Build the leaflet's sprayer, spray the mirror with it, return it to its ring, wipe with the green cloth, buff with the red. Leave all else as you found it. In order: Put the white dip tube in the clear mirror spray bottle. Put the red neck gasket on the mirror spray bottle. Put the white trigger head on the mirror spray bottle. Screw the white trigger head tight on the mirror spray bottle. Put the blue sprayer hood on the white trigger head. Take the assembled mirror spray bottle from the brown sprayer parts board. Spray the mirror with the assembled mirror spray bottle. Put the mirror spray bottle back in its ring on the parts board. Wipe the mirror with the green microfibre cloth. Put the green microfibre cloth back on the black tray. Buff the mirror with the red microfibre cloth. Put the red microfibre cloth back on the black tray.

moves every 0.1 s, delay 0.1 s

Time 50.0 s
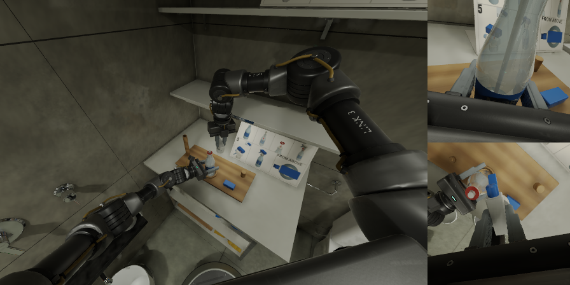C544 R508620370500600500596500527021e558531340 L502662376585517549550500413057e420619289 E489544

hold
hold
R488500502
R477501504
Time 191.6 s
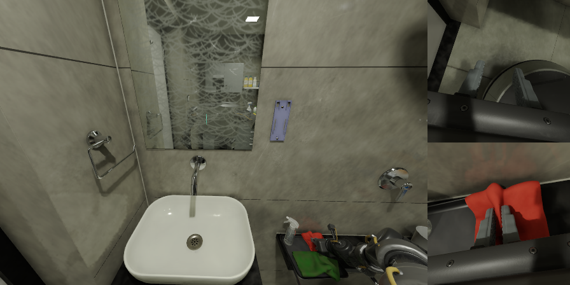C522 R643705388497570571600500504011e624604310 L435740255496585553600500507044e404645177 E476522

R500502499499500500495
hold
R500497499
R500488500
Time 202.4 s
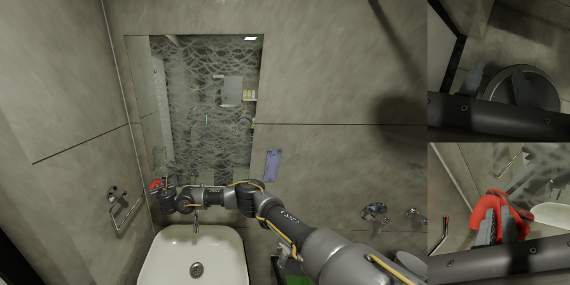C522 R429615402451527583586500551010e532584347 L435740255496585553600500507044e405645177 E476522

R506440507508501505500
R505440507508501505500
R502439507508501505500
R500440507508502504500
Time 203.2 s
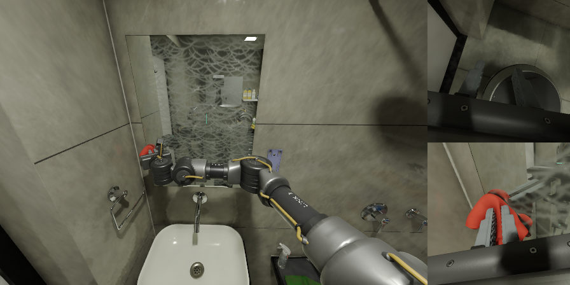C522 R428565402448503586586500552010e534563351 L435740255496585553600500507044e404645177 E476522

R503439508508502505500
R503440507508502504500
R503439507508502504500
R504439507508501505500
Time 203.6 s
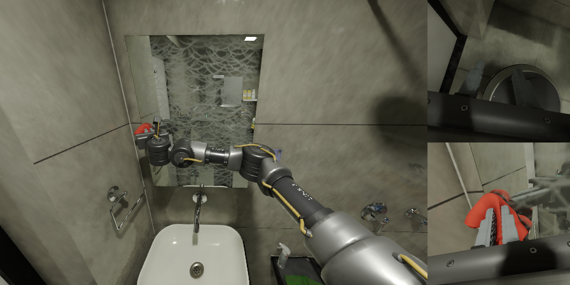C522 R428539402449491585586499552010e533551350 L435740255496585553600500507044e404645177 E476522

R504440507507501505500
R504440507507501505500
R504441507507502505500e493477493
R503442507508502505500
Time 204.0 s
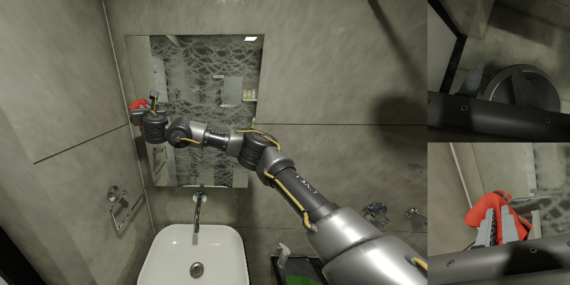C522 R428514402449479584586500552010e531541348 L434740255496585553600500507044e404645177 E476522

R503441507508501505500
R504441507507501504500
R505442507507501504500
R505442507507501505500
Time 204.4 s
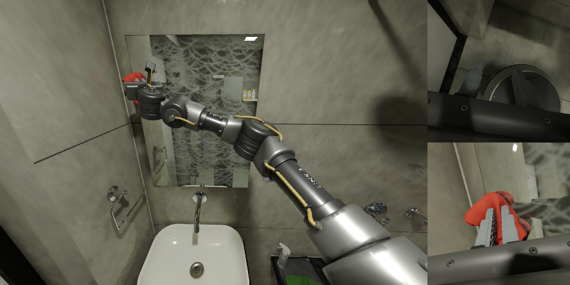C522 R428489401451467581586499551010e527530343 L435740255496585553600500507044e404645177 E476522

R504443507507501505500
R504443507507502505500
R507446507507502504500
R524466506505502503500
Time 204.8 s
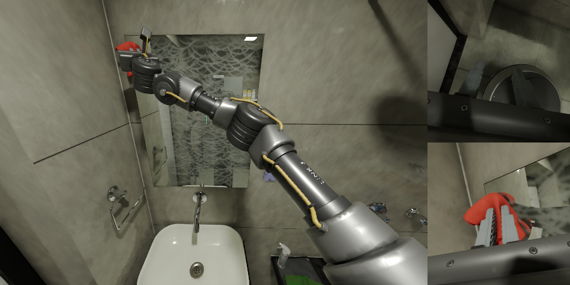C522 R428465401454456577586500551010e520520336 L435740255496585553600500507044e404645177 E476522

R543486506
R556498507
R557505507499501500500
R537526507497502498500
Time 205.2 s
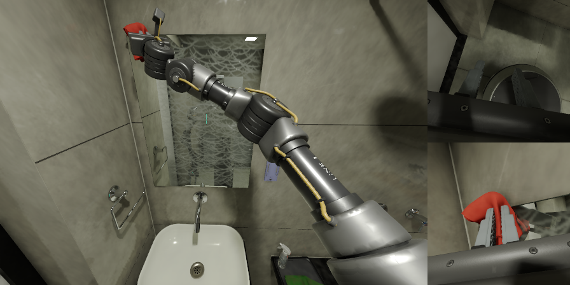C522 R444459400455452576586500551010e539520342 L435740255496585553600500507044e404645177 E476522

R514547508494502497500
R499560509492501496500
R496562509492501495500
R500561509492501495500
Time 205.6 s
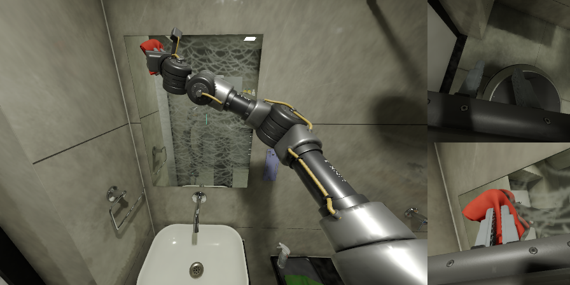C522 R450477401454461579586500550010e547529348 L435740255496585553600500507044e404645177 E476522

R504560509492502495500
R505561508492502496500
R503563509492501496500
R500563509491501495500
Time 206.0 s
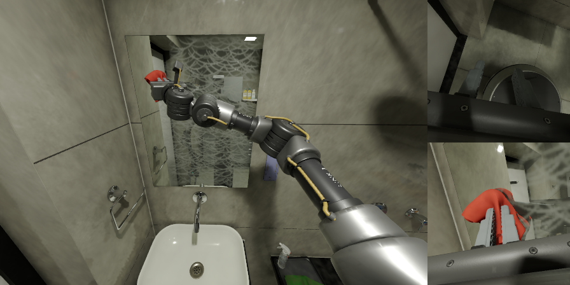C522 R449501401452471583587500550010e550539351 L434740255496585553600500507044e403645177 E476522

R500564509491501495500
R502563509492501495500
R503564509492501495500
R503563509492502496500
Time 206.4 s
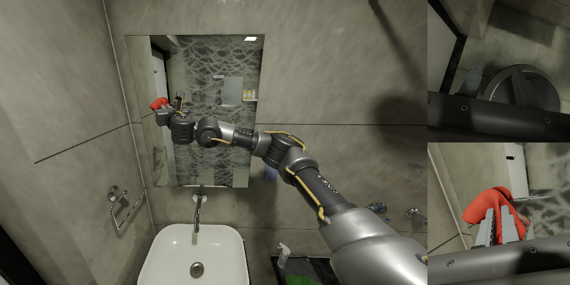C522 R449526401450484585586499551010e554550353 L435740255496585553600500507044e404645177 E476522

R502564509492502496500
R502564509492502495500
R502565509492502495500
R502565508492501495500
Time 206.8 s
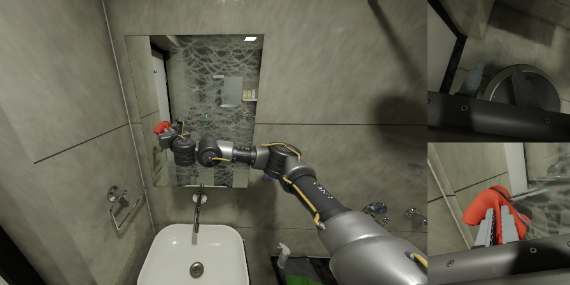C522 R449551401450496586586500550010e555560354 L435740255496585553600500507044e404645177 E476522

R503565508492501495500
R504565508492502496500
R503565507492502496500
R502563507492502495500
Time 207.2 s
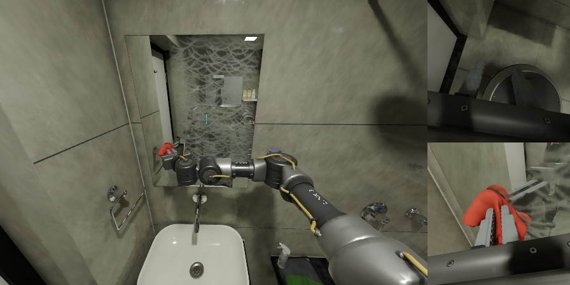C522 R449577401450508586586500550010e554569353 L434740255496585553600500507044e404645177 E476522

R502564506492501495500
R503563506492501496500
R504563506493501495500
R504561506493502495500
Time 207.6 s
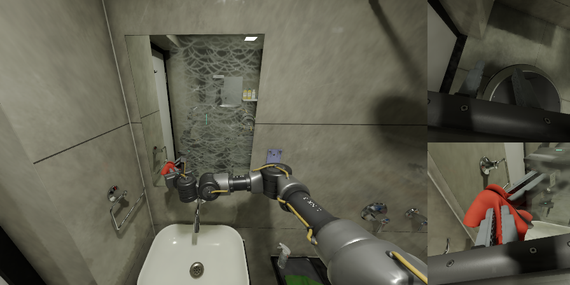C522 R449602401451521584586500550010e553579352 L435740255496585553600500507044e404645177 E476522

R503557505493502496500
R503538505495501497500
R503516505
hold
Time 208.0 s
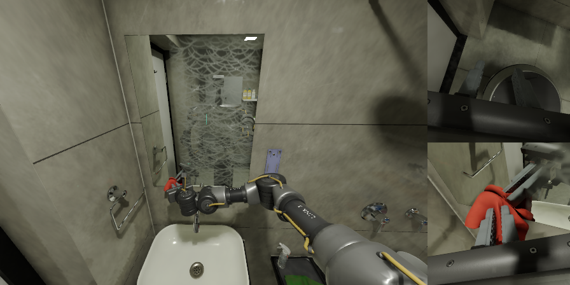C522 R449620401452529583586500550010e551585350 L435740255496585553600500507044e404645177 E476522

hold
hold
hold
R503502505
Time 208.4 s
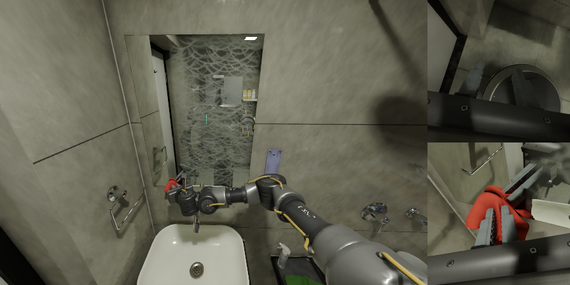C522 R449620401452530582586500551010e551585350 L435740255496585553600500507044e404645177 E476522

R506502505
R523503505500502500500
R541503505
R552501504500502500500
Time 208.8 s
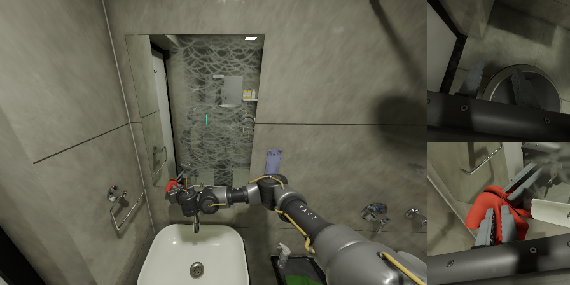C522 R455621401452530583587500550010e559584351 L435740255496585553600500507044e404645177 E476522

R551496504
R534476505503502502500
R513455506506502503500
R502443506508502504500
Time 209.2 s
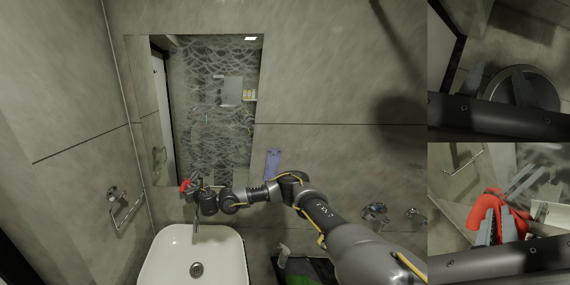C522 R469614401452527584587500550010e571579351 L434740255496585553600500507044e403645177 E476522

R500441506508502504500
R502440507508502505500
R503439507508502505500
R504439507508501505500
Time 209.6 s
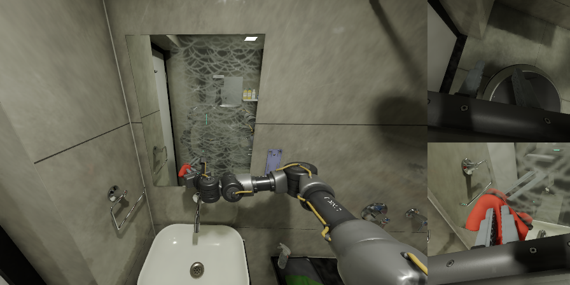C522 R470590401452515586587500549010e574570352 L435740255496585553600500507044e404645177 E476522

R503439508508501504500
R502439508508502504500
R502439508507502505500
R502438508507502505500
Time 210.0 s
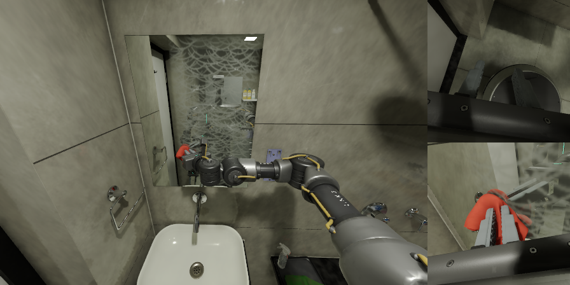C522 R470565401451503587587499549010e574563352 L435740255496585553600500507044e404645177 E476522

R503439508508502504500e497476500
R504439508508502504500e496474501
R504438508508502505500
R504439507508502505500
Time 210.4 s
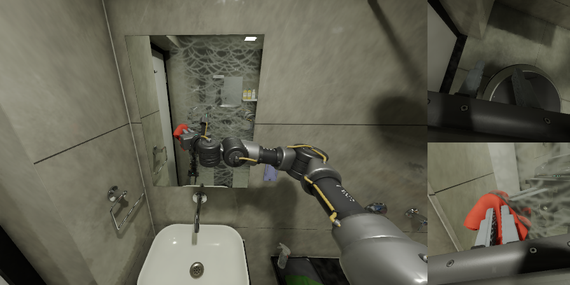C522 R469539401451491587587499549010e573554352 L434740255496585553600500507044e404645177 E476522

R503440507508501505500
R503441508507501505500
R504441508507502504500
R504441507507502504500
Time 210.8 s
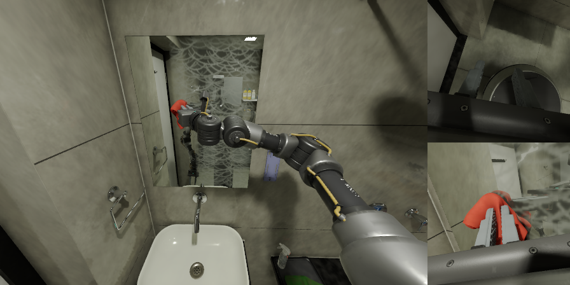C522 R470514401452479585587500549010e570545351 L435740255496585553600500507044e404645177 E476522

R503441507508501505500
R503442508508501505500
R504443507507502504500
R504443507507502504500
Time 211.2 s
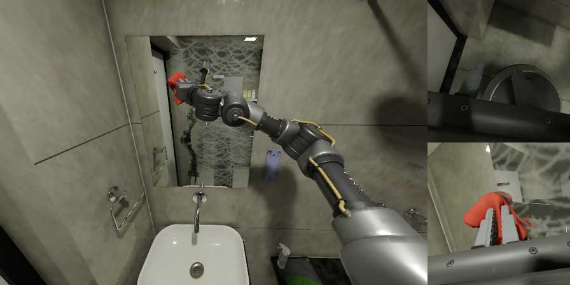C522 R470490400453467582587499549010e567535350 L435740255496585553600500507044e404645177 E476522

R504442507507501505500
R503443507507501505500
R506447507507502504500
R519467507505502503500
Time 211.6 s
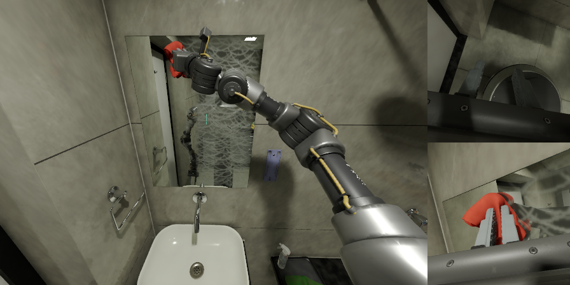C522 R470465400456456578587500549010e561525347 L435740255496585553600500507044e404645177 E476522

R534486507e524496496
R544499507
R545506507499502500500
R530527508496502498500
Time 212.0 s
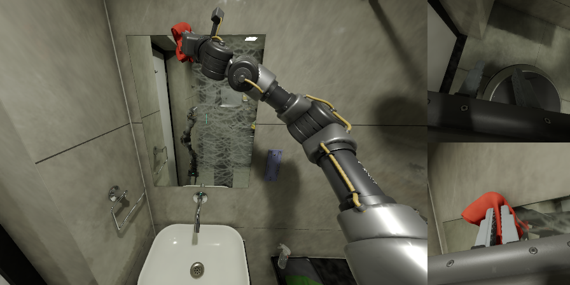C522 R482459400457452577588500548010e573525345 L435740255496585553600500507044e404645177 E476522

R511548509493502497500
R500559509492501496500
R498562509492501495500
R500562509492501495500
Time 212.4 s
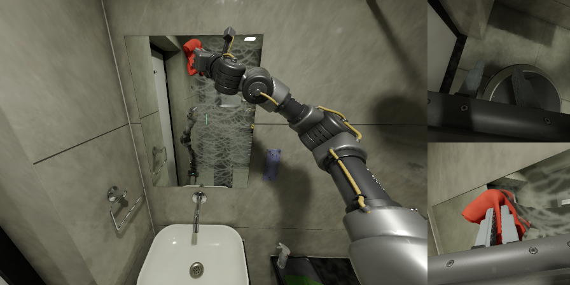C522 R487477400456460580588500548010e580535347 L435740255496585553600500507044e404645177 E476522

R503562509492501496500
R504562509491502496500e510520502
R502563509491502495500e509518501
R501563509491501495500e508519502
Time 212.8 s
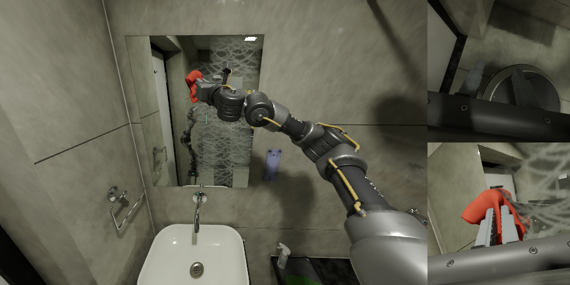C522 R486501400454472584588500548010e584543348 L434740255496585553600500507044e403645177 E476522

R500563510492501496500e509521501
R501563509492501496500e507521502
R502565509492502495500
R503565510492502495500
